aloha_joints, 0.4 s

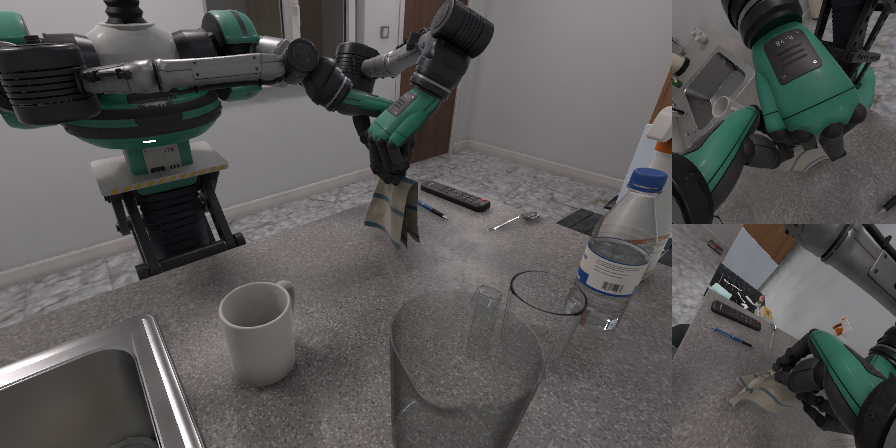R joints 96 -8 -89 71 -111 43 -163, 479 296 1064, 23 17 -96, 35 90 25, 0, tips 14 39 125, 24 50 126, 6 51 125, -10 43 56, -22 42 51. L joints 85 37 -61 58 99 -110 -82, 538 260 1060, -3 21 -98, 33 92 19, 0, tips 15 -38 125, 24 -48 125, 6 -50 125, -10 -43 56, -22 -42 51. Torso joints 291. Camera 944 -139 1282, -72 50 -49, 58 82 -2
[1.492, 0.643, -1.057, 1.017, 1.720, -1.925, -1.429, 0.00, 0.015, -0.038, 0.125, 0.024, -0.048, 0.125, 0.006, -0.050, 0.125, -0.010, -0.043, 0.056, -0.022, -0.042, 0.051, 1.672, -0.131, -1.550, 1.243, -1.936, 0.754, -2.840, 0.00, 0.014, 0.039, 0.125, 0.024, 0.050, 0.126, 0.006, 0.051, 0.125, -0.010, 0.043, 0.056, -0.022, 0.042, 0.051, 0.291]

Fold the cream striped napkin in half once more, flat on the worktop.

[1.491, 0.644, -1.057, 1.017, 1.720, -1.925, -1.428, 0.00, 0.016, -0.053, 0.121, 0.022, -0.043, 0.122, 0.006, -0.045, 0.122, -0.010, -0.044, 0.056, -0.021, -0.041, 0.051, 1.672, -0.131, -1.550, 1.243, -1.936, 0.754, -2.840, 0.00, 0.016, 0.053, 0.121, 0.022, 0.044, 0.124, 0.005, 0.045, 0.122, -0.010, 0.043, 0.056, -0.021, 0.041, 0.051, 0.291]
